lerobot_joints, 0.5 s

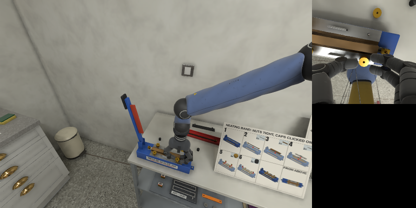R joints 107 20 -124 117 -58 2 -83, 626 -34 84, 0 0 -100, -6 -100 0, 25, tips 0 -24 159, 15 23 160, -15 23 160. Torso joints 724. Camera 146 10 760, 83 14 -54, 16 -99 0
{"j1.pos": 107.2, "j2.pos": 19.6, "j3.pos": -123.9, "j4.pos": 117.4, "j5.pos": -58.4, "j6.pos": 1.8, "j7.pos": -82.9, "grip.pos": 16, "thumb_x.pos": 0.0, "thumb_y.pos": -24.2, "thumb_z.pos": 158.7, "index_x.pos": 15.2, "index_y.pos": 23.2, "index_z.pos": 160.4, "middle_x.pos": -15.2, "middle_y.pos": 23.4, "middle_z.pos": 160.5, "t1.pos": 723.6}

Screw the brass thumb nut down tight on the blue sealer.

{"j1.pos": 110.4, "j2.pos": 17.2, "j3.pos": -128.4, "j4.pos": 117.7, "j5.pos": -53.8, "j6.pos": 3.0, "j7.pos": -136.3, "grip.pos": 16, "thumb_x.pos": 0.0, "thumb_y.pos": -24.1, "thumb_z.pos": 158.7, "index_x.pos": 15.2, "index_y.pos": 23.7, "index_z.pos": 160.4, "middle_x.pos": -15.2, "middle_y.pos": 23.5, "middle_z.pos": 160.4, "t1.pos": 723.6}
